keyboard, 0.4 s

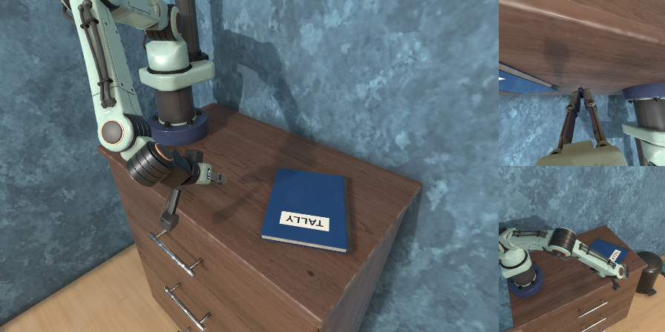R -66 343 464, 33 64 70, -94 17 29, 7. Camera 397, 0 56 83, 100 1 0

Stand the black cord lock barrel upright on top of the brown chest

> a38 f13 w12 i14 e9 x2
